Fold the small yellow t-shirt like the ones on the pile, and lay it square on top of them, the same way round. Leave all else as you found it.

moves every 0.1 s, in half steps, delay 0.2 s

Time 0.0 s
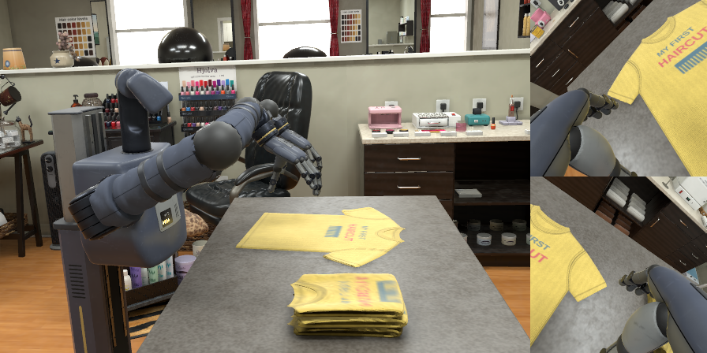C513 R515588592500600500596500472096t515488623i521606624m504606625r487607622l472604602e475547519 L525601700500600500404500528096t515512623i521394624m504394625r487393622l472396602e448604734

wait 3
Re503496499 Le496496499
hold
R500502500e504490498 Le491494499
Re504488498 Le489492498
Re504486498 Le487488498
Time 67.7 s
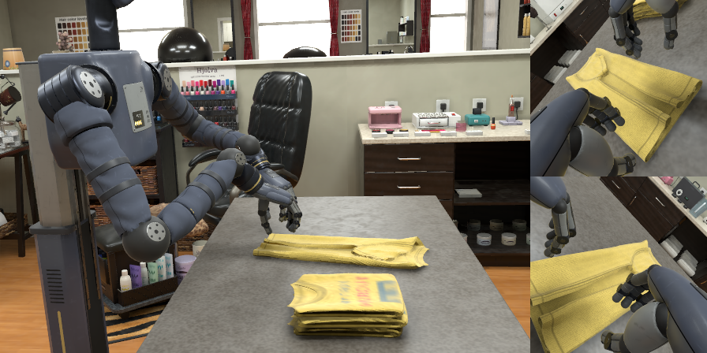C513 R505614596507599508596492527040t515520625i521574625m504574625r488575622l473576609e436593520 L503619635502599490426509567038t515480624i521426625m504426625r487425622l473424610e439565722

R462524518500510500500 L493510496
R466526516499510502500 L493508496
R470524514499508502500 L493508496
R475518512500508500500 L495508497
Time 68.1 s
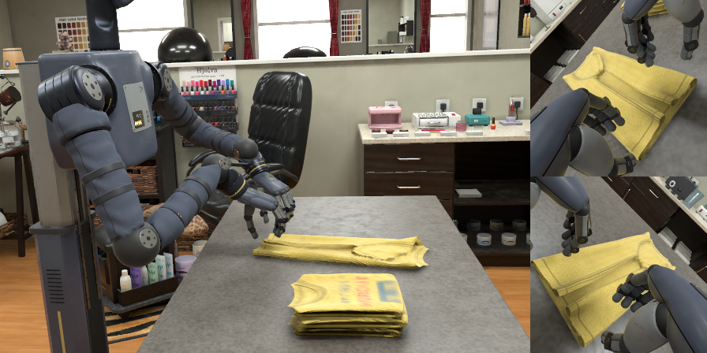C513 R495619600507599507598491518040t515520625i521574625m504574625r488575622l473576609e430596523 L501621635502599490426509567038t515480624i521426625m504426625r487425622l473424610e438566722

R486512507
hold
hold
hold
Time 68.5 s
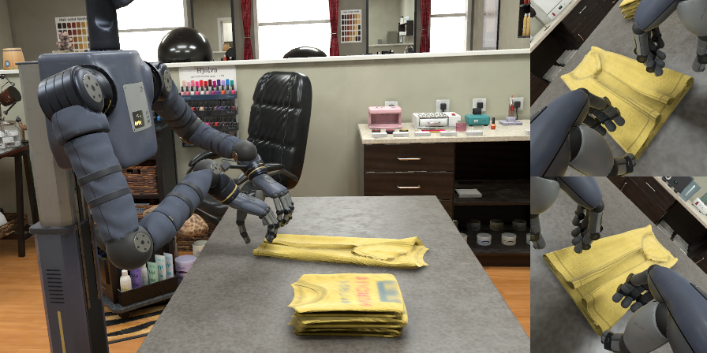C513 R491622602508599507599492513040t515520625i521574625m504574625r488575622l473576609e426599526 L501623634502599490426509567038t515480624i521426625m504426625r487425622l473424610e437567721

hold
hold
R499500497
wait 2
L498500499
hold
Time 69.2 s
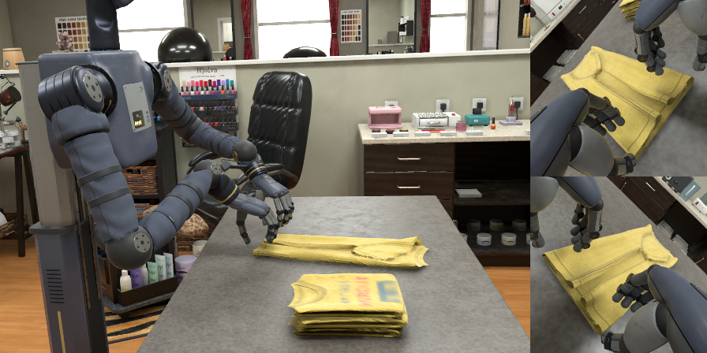C513 R491623602508599507599492514040t515520625i521574625m504574625r488575622l473576609e426599526 L501623634502599490426509567038t515480624i521426625m504426625r487425622l473424610e437567721

hold
R501504503 L501504498
R504508505503500499500 L501510496
R504512505 L501514496497500501500
R504512505503500499500 L501514496496500502500
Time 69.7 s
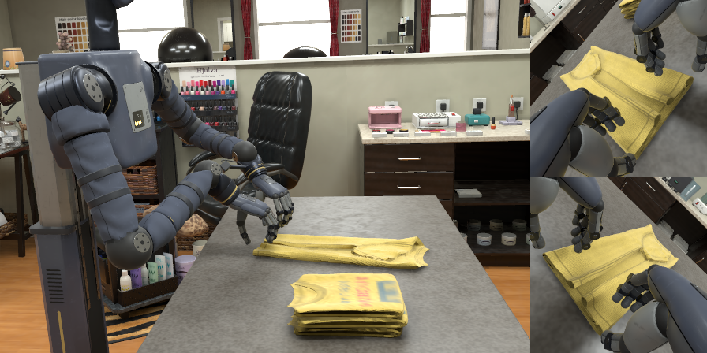C513 R491623602507599507599492514040t515520625i521574625m504574625r488575622l473576609e426599526 L501623634502599490426509567038t515480624i521426625m504426625r487425622l473424610e437568721

R504514505504500498500 L501514496494502501500
R504516505506500499500 L501514496
R501516503 L499516497497500501500
R502516501503500499500 L499514497496500502500
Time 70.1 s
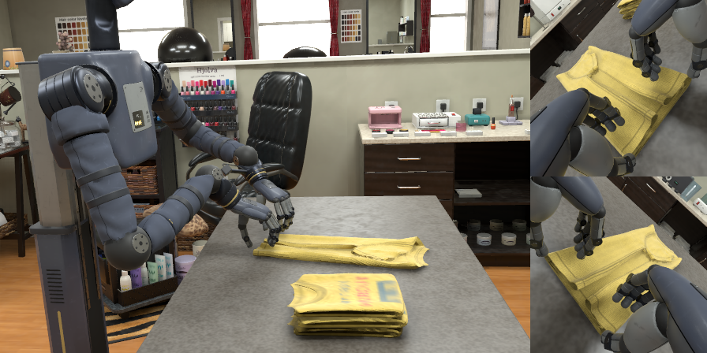C513 R492626604508599509599490513040t515520625i521574625m504574625r488575622l473576609e425599526 L501627633502599487427510567039t515480624i521426625m504426625r487425622l473424610e437569720

R500514500 L501514498
R500514500 L500512500
R499512502 L498512499
R500512500 L498512499
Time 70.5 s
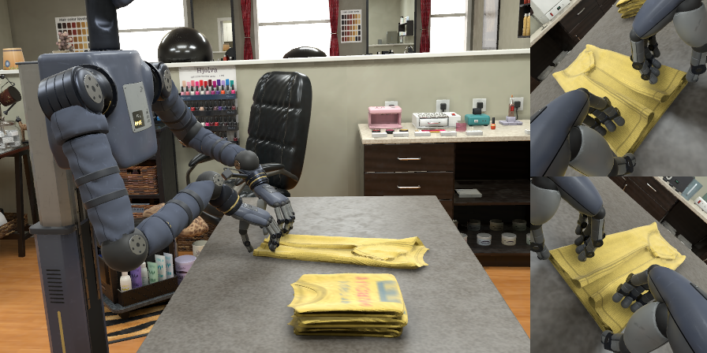C513 R492629604509599511599490513040t515520625i521574625m504574625r488575622l473576609e424599526 L501630632501599485427511567039t515480624i521426625m504426625r487425622l473424610e436570720

R500510500 L500510500
R501508498 L500508500
hold
hold
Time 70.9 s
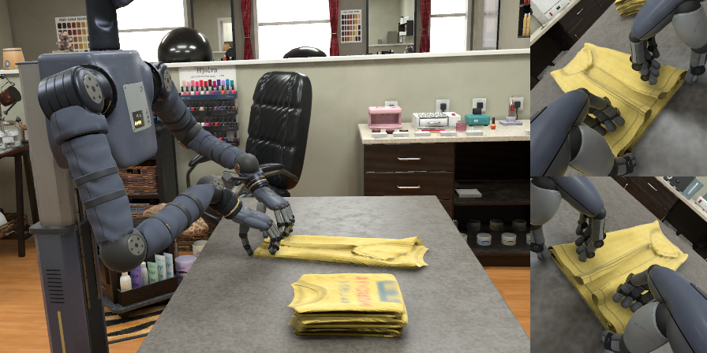C513 R492631604509599511599490513039t515520625i521574625m504574625r488575622l473576609e423600526 L501631632501599485427511567039t515480624i521426625m504426625r487425622l473424610e436571719

Rt500506500i500495500m500495500r500494500l500495500 Lt500496500i500504500m500505500r500506500l500503500
R500504500
Ri500495500m500495500r500494500l500495500 Li500504500m500505500r500506500l500504500
Rt500505500i500495500m500495500r500494500l500495500 L502506501i500504500m500505500r500506500l500504500
Rt500505500i500495500m500495500r500494500l500495500 Lt500496500i500504500m500505500r500506500l500504500
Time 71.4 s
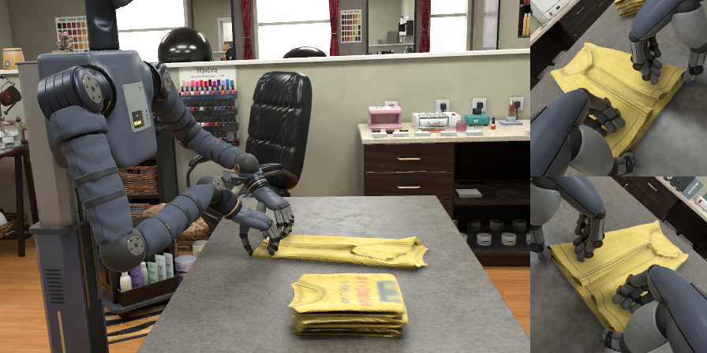C513 R492631604509599511599490513035t515522625i521571625m504572625r488572622l472574609e423600526 L500632632501599485427510567036t515479624i521428625m504428625r487428622l473426610e436571719

Rt500505500i500495500m500495500r500494500l500495500 Li500504500m500505500r500506500l500505500
Rt500505500i500495500m500495500r500494500l500495500 Li500505500m500505500r500506500l500505500
Rt500505500i500495500m500495500r500494500l500495500 Lt500496500i500505500m500505500r500506500l500506500
Rt500505500i500495500m500495500r500494499l500495500 Lt500496500i500505500m500505500r500506500l500506500
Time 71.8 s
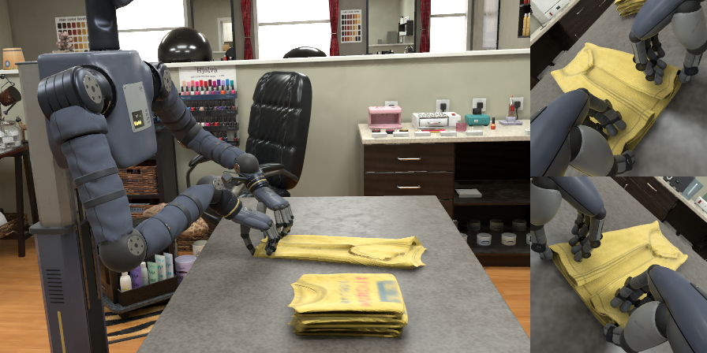C513 R492632604509599511599490513021t515529625i521564625m504566625r488563622l472566609e423600526 L501632632501599485427511567027t515476624i521434625m504434625r487437622l473432610e436571719

Rt500506500i500495500m500495500r500494499l500495500 Lt500496500i500505500m500505500r500506500l500506500
Rt500506500i500494500m500494500r500494500l500495500 Lt500496500i500505500m500505500r500506499l500506500
Rt500506500i500494500m500494500r500495500l500495500 Lt500495500i500505500m500505500r500507499l500506500
Rt499507499i500493499m500500499r500495500l500495500 Lt500495500i500506500m500505500r501506500l500506500
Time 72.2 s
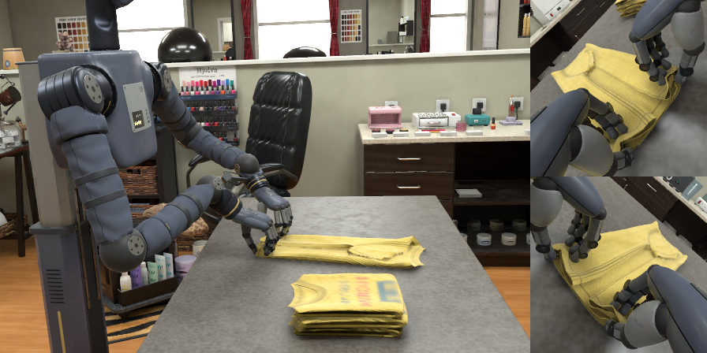C513 R492631604509599511599489513011t515534625i521559626m504562626r488556621l472560609e423600526 L501632632501599485427511567018t515472624i521440625m504439625r487444622l472439610e436571719

Rt499509499i500492499r500495500l501494500 Lt500495500i500506500m500501500r501505500l500506499
Rt499507499i500492498r500496500l501494500 Lt499495500i500507499m500499500l500506499
Rt500508497i499495498m500497499r500500499l500499500 Lt499494500i500507499r500503499
R499506497500500500500t500513495i499493497m500495499r500500499l500500499 Lt499494500i500506498
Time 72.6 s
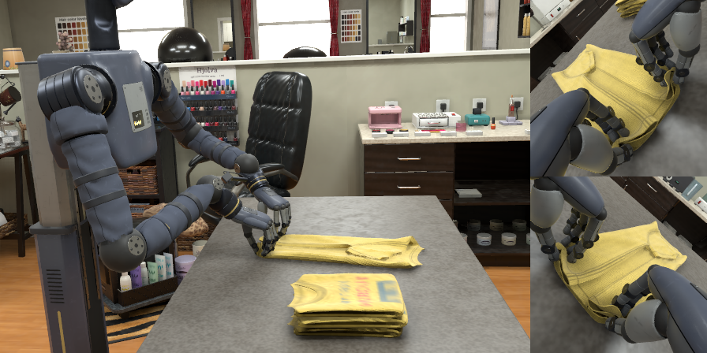C513 R492631604509599511599489513006t515537626i521555627m504561625r488550622l472553609e423600526 L501631632501599485427512567008t516468625i521445626m504443626r487450622l472447609e436571719

Rt501515495i499492497l500501500 Lt500493499
Ri499491497m500495499 Lt500496499i500502499r500501500l501499500
Lt500491497i499505498m500502499l501500500
Lt500486496i499507498m500503499
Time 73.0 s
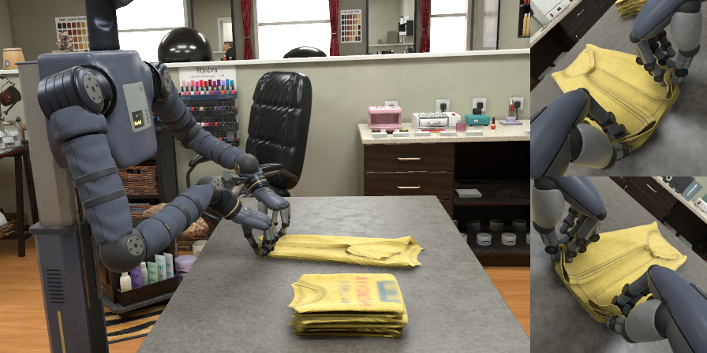C513 R492631604510599512598489514004t516539625i522555627m504560625r488549621l472551609e422600526 L501631632501599485427511567003t516465625i521451625m504442625r487452622l472451609e436571719

Lt500485495m500503499
Li499507497
hold
Rt501515495 Li499509497
R501504498t502522491i499487495m501494498 L499504502t502480493i499513495m500504499
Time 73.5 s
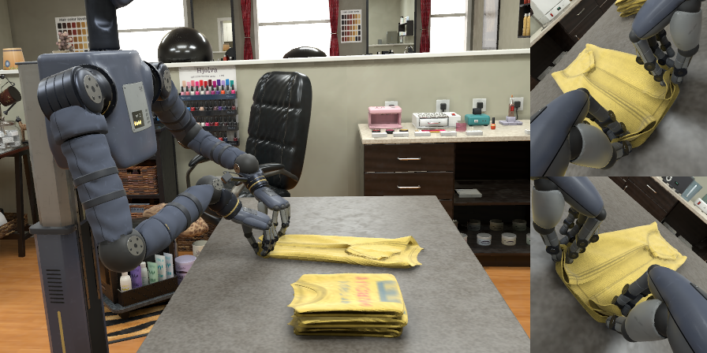C513 R492631604510599512598489514004t516539625i521555627m504560625r487549621l472551609e422600526 L501632632501599485427511567001t516463625i521449626m504444624r487452622l473451609e436571719

R501502498t503529487i498483493m501492497 L499502502t503473489i498517493m500506498
R501496498501500503500 L502496501t503473488
R501488498m500492497 L503488499t502472488i496517492
R504480498501500503500e514494497 L504478498501500503500i494516493m501504498
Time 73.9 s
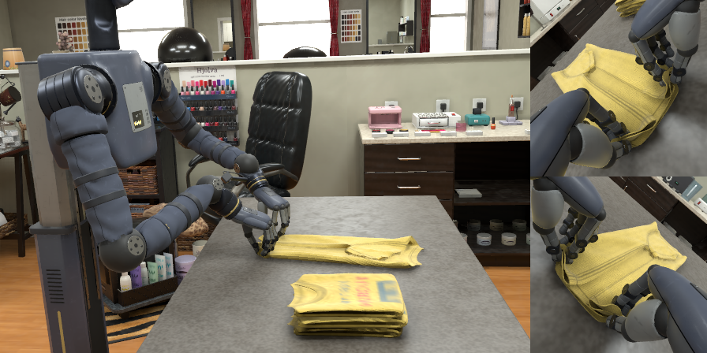C513 R492631604510599512598489514003t516539625i521555627m504559625r487549621l472551609e423600526 L501631632501599485427511567000t516462625i522449626m504445624r487452622l473451609e436571719

R506472499501500503500i502482493e520494499 L506470499
R507468500501500503500 L508466498502500504500
R507466500501500506500 L509466497502500504500i496518492
R512462496 L512466496502500504500
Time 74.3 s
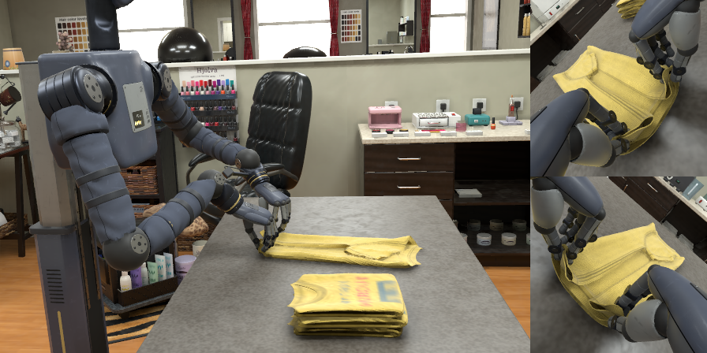C513 R493627604508599512599491513002t513540625i517555626m504557625r487549621l472551609e425599525 L501627632500599485427510567000t514459624i523449626m504446624r487453622l473451609e438570720

R514462493501500506500 L515464495501500506500
R515464491501500506500 L516462494t505475489
R518462490501500506500 L517462492501500506500
R518462490501500506500 L520464492501500506500
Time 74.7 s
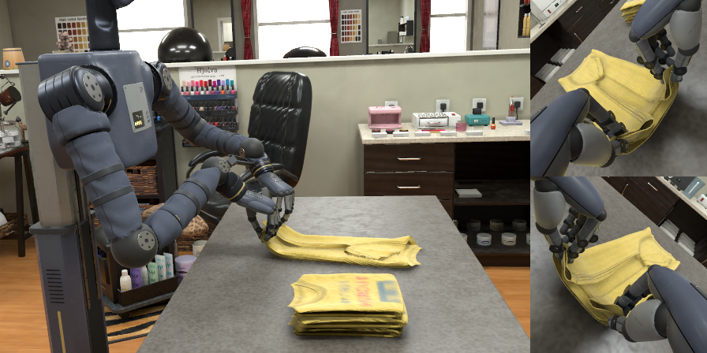C513 R495620603504599513599494513002t514540625i518555627m504557625r487549621l472551609e429598526 L504620631496599487426506567000t513459624i521449626m504446624r487453622l473451609e442568720

R520462492501500506500 L521464490501500506500
R520466492501500506500 L521466490501500506500
R523466491501500506500 L523466491503500507500
R524468489501500506500 L524468489
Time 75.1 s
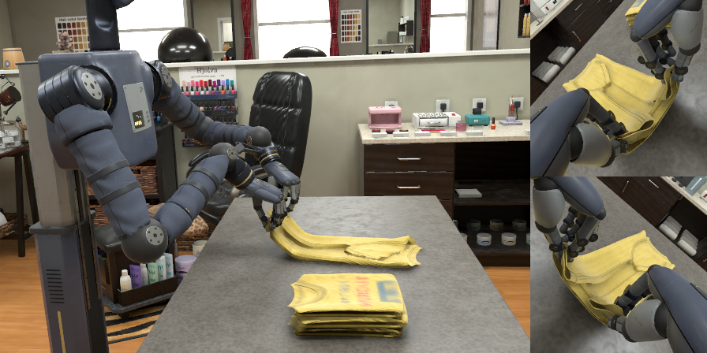C513 R499612601500599514599498513002t514540625i518555627m504557625r487549621l472551609e435596527 L508612630493599487426503567000t513459624i521449626m504446624r487453622l473451609e447567718

R525468488503500507500e530482498 L524470489501500506500
R528470487 L525472490503500507500
R528472487501500506500 L528472490
R527476489501500506500e530478494 L528474490502500504500
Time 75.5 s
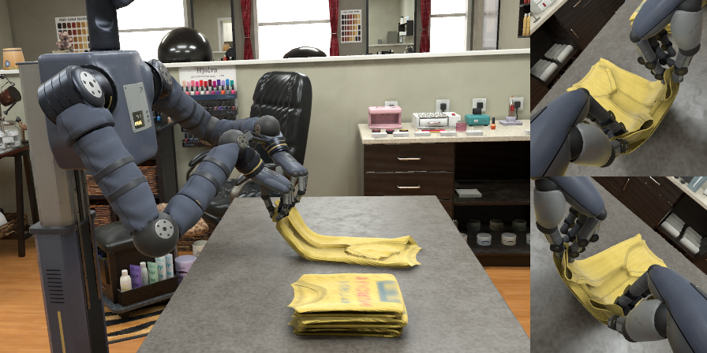C513 R504605599496599516599502513002t514540625i518555627m504557625r487549621l472551609e441593528 L512605628489599489426499567000t513459624i521449626m504446624r487453622l473451609e454568714

R525478490501500506500e535470483 L527476491501500506500
R524480489e533472483 L524480492501500506500
R520482492502500504500e522482493 L520482492
R513488494 L513488494502500501500
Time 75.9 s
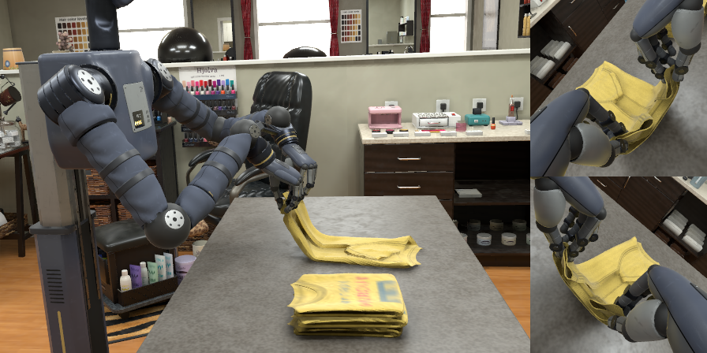C513 R509599597492598517599505514002t514540625i518555626m504557625r487549621l472551609e447588526 L518600626485598490426495567000t513459624i521449626m504446624r487453622l473451609e461568710

hold
hold
hold
hold
